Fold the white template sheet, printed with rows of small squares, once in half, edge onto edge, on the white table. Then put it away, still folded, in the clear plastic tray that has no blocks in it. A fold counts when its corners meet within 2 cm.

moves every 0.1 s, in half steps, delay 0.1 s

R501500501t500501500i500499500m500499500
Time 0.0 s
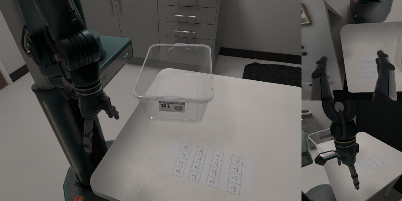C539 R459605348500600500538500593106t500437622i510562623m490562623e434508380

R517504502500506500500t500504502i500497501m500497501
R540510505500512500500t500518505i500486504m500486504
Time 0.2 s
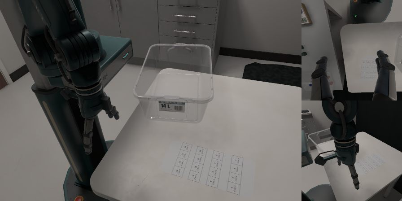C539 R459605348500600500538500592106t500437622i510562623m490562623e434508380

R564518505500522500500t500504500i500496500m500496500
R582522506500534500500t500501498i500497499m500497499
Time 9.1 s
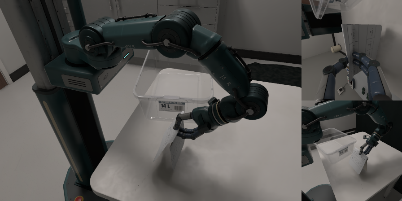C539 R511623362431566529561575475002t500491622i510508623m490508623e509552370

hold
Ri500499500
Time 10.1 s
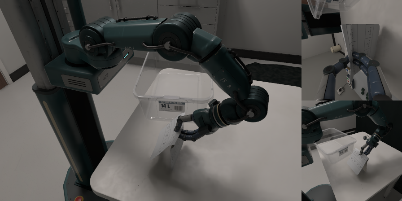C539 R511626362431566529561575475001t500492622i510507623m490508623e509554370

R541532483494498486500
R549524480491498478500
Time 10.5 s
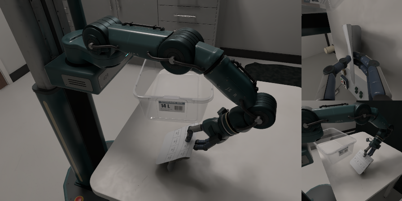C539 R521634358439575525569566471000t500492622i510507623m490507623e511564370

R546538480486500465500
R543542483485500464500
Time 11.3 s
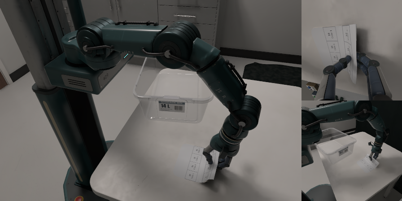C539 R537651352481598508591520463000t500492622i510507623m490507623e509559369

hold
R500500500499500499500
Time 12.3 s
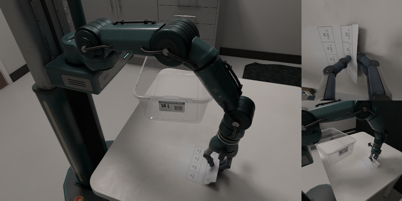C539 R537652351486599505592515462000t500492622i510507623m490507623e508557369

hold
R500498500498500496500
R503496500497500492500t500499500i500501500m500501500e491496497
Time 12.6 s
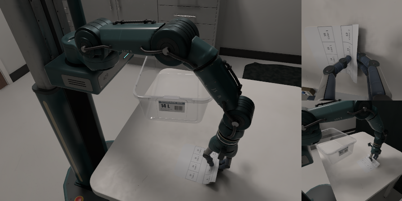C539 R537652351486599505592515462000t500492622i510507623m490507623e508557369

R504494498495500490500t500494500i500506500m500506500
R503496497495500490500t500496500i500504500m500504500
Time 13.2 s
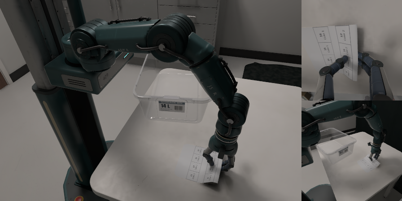C539 R539652351495600502592506462014t500485622i510514623m490514624e505554368

R501486499t500490500i500510500m500510500
R500478500t500497500i500503500m500503500
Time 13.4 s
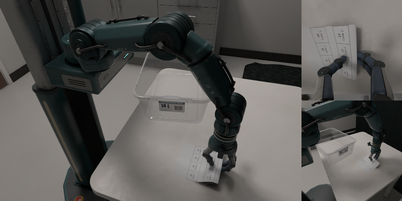C539 R540651350500600500592500462023t500481622i510518623m490518624e505552368

R499472501t500490500i500510500m500510500
R494468503499500499500t500497500i500503500m500503500
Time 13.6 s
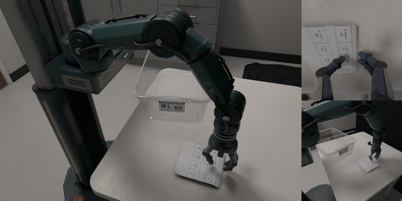C539 R540649350500600500592500462031t500477622i510522623m490522624e504551368

R483468506t500490500i500511500m500511500
R475472509t500497500i500503500m500503500
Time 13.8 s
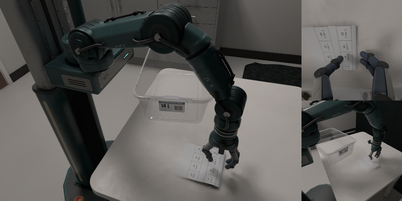C539 R540646350501600500593499462039t500473622i510526623m490526624e503548369

R468484514t500490500i500511500m500511500
R464496515t500497500i500503500m500503500
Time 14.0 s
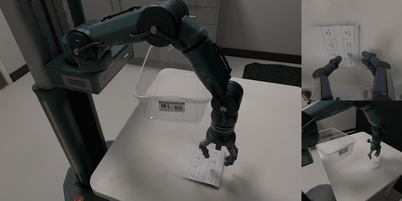C539 R537643351501600499593498462046t500469622i510530623m490530624e501544369

R464506515t500490500i500511500m500511500
R468512514t500497500i500503500m500503499
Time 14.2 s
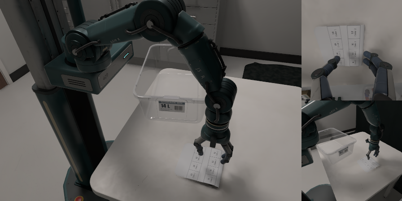C539 R535642353501600499593499462052t500466622i510532623m490532624e499541370

R472514512t500489500i500511500m500511499
R478512509500500497500t500496500i500504500m500504500
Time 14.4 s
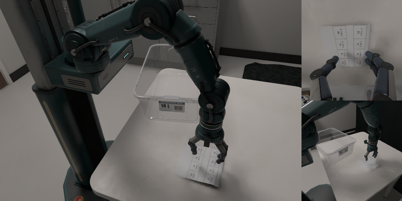C539 R530644354501600499592499462061t500462622i510538624m490537624e499541370

R483510506t500489500i500511500m500512500
R489506503t500486500i500514500m500514500
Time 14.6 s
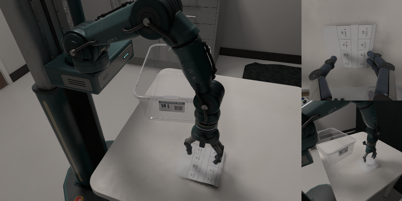C539 R528645355502600499592498462070t500457623i510542624m490542623e498540370

hold
Ri500508499
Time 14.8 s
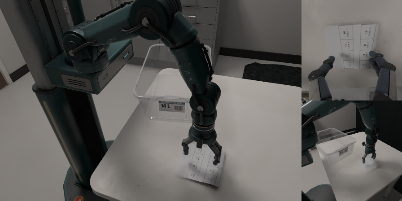C539 R527646356502600499592498462083t500451623i510548624m490548624e498541369

hold
hold
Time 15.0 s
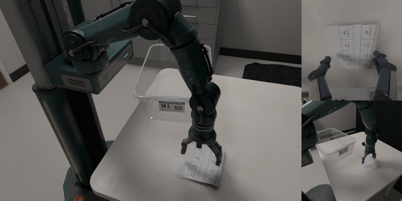C539 R527646356502600499592498462096t500444623i510555624m490555624e498541369

R496512502
R494526503500502500500
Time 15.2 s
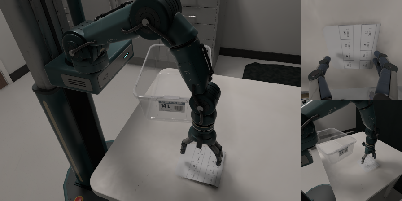C539 R527646356502600499592498462098t500444623i510556623m490555623e498541369

R494530503
R496526502
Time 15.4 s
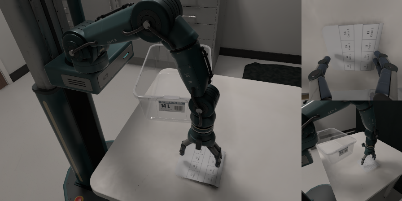C539 R526649356502600499592498461098t500443623i510556623m490555623e499543369

R497520500499500501500
R497514500
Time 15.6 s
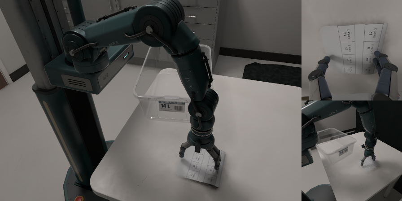C539 R526652356502600499592498461098t500443623i510556623m490555623e499545369

R500508500500500500500
hold
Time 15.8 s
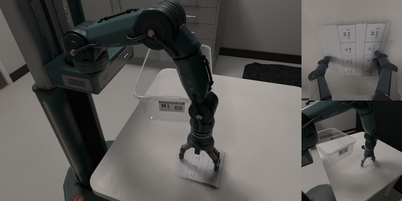C539 R526654356501600499592498461098t500443623i510556623m490555623e500546369

hold
Rt500502500i500499500
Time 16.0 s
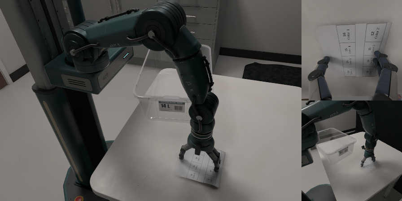C539 R526654356501600499592499461099t500443622i510556623m490555623e500547368

Rt500505501i500496501m500497501
Rt500509501i500493501m500494501
Rt500509502
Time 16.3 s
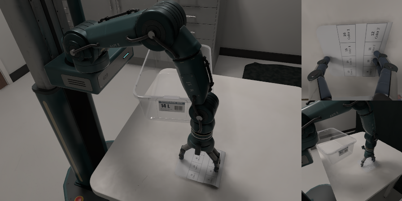C539 R526654356501600499592499461097t500443622i510554623m490555624e500547368

hold
Rt500507501i500497500m500497500
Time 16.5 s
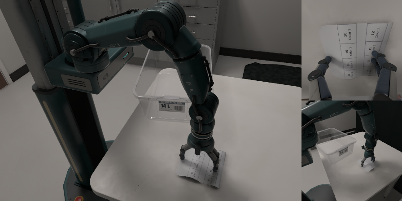C539 R526654356501600499592499461090t500447623i510550624m490551624e500547368

Rt500507501m500497500
R499502501t500507500i500497500m500497500
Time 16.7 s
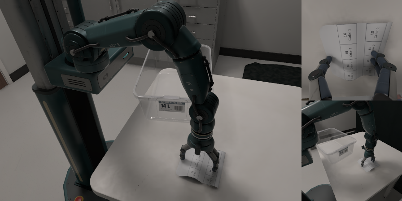C539 R526654356501600499592499461087t500448623i510549624m490550624e500547368

Rt500507500i500497500m500497500
Rt500507500i500496500m500496500
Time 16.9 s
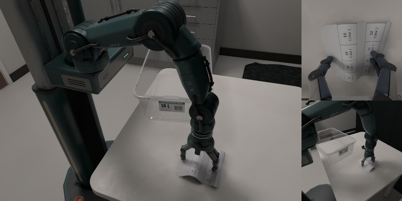C539 R526654356501600499592499461083t500450623i510548624m490548624e500547368

Rt500507500m500496500
Ri500496500m500496500
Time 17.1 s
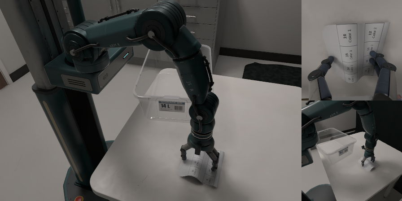C539 R526654356501600499592499461079t500453623i510546624m490547624e500547368

Rt500506500i500496500m500496500
Rt500506500i500496500m500496500
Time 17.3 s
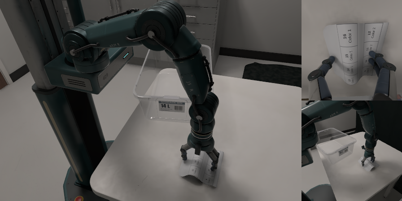C539 R526654356501600499592499461076t500454622i510545624m490546624e500547368

Rt500506500i500496500m500495500
Rt500506500i500496500m500495500
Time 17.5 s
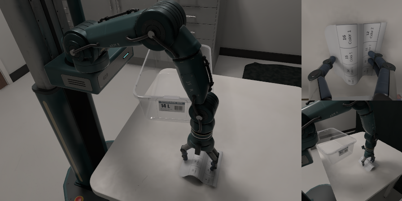C539 R526654356501600499592499461072t500457622i510542624m490544624e500547368

Rt500506500i500496500m500495500
Rt500506500i500496500m500495500
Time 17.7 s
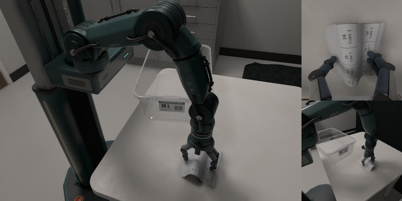C539 R526654356501600499592499461068t500459622i510540624m490541624e500547368

Rt500506500i500496500
Rt500506500i500496500m500495500
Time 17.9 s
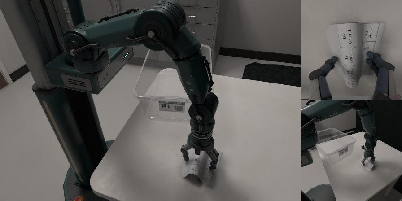C539 R526654356501600499592498461063t500461622i510539623m490539624e500547368

R499504501t500506500i500496500
Rt500505500i500495500m500495500
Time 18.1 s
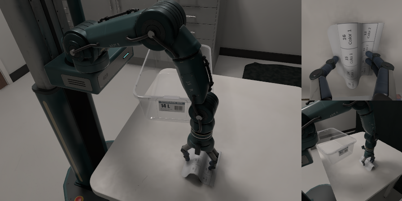C539 R526654356501600499592498461059t500464622i510537623m490537624e500547368

R499502501t500507499i500494499m500494499
Ri500494499m500494499
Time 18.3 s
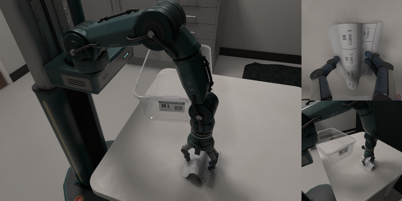C539 R526654356501600499592498461056t500465622i510535623m490536623e500547368

R499500501t500506499i500494499m500494499
R497498500t500505500m500495500
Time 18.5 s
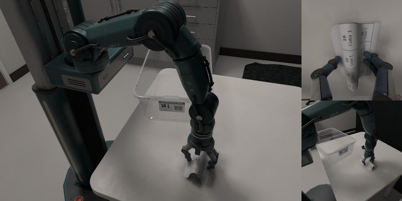C539 R526654356501600499592498461048t500469621i510531623m490532623e500547368

R496496502i500497500
R497494503t500503500i500497500m500497500
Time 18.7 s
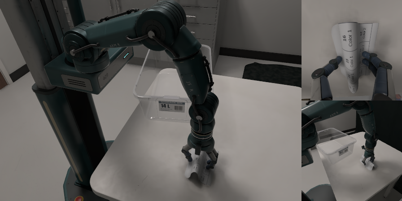C539 R526654356501600499592498461043t500472621i510529622m490530623e500547368

R499494501
R500494500t500503500i500497500m500497500
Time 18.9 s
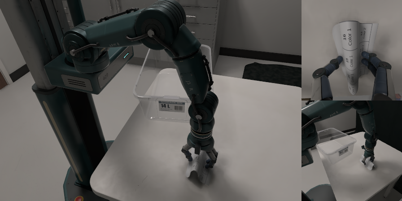C539 R526653356502600499592498461040t500473621i510528622m490528623e500546369

R500492500t500504500i500496500m500496500
R499490501t500505500i500495500m500495500
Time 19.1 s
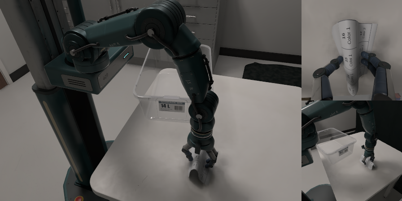C539 R526653356501600499592498461038t500474621i510526622m490527623e500546369

R497490500t500505500i500495500m500495500
R497488500t500503500
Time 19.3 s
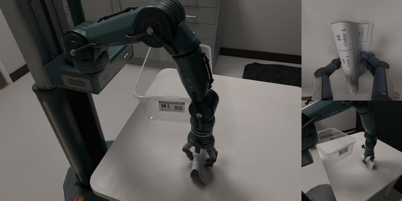C539 R526652356502600499592498461032t500477621i510524622m490524623e500545369

R499482501
R499472501m500498500
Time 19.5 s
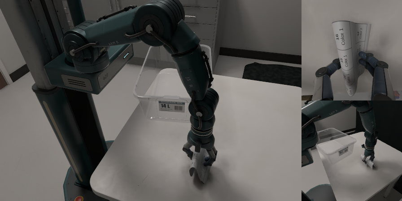C539 R526650356501600499592498461028t500479621i510521622m490522623e499544369

R499464501m500499500
R497460500
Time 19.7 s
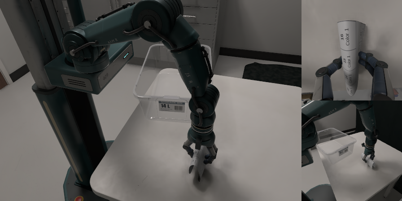C539 R526647356502600499592498461027t500479621i510521622m490521623e499542369

R497474500
Rt500499501
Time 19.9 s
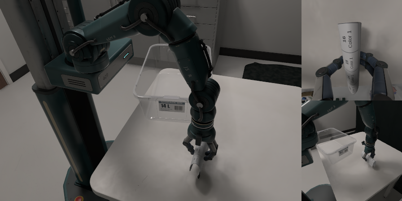C539 R526643356502600499592498461027t500479621i510521622m490521623e497538370

hold
R500498500
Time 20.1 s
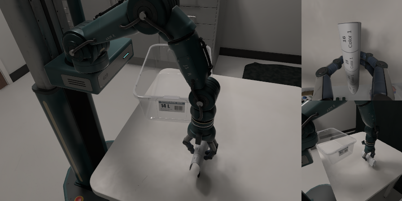C539 R526643356502600499592498461028t500479622i510521622m490521623e497538370

hold
R499494499i500500501
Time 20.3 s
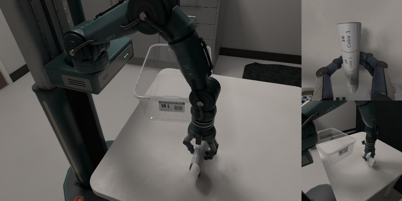C539 R526643356501600499592498461028t500478622i510521622m490521623e497538370

R498472496
R498444493
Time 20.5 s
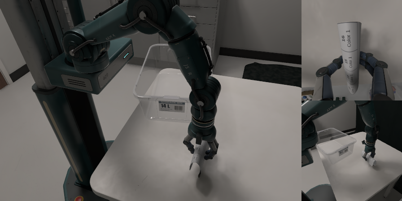C539 R526642356501600499592498461028t500478622i510521623m490521623e497537370

R498418493
R500402497501500501500i500499500e458448515
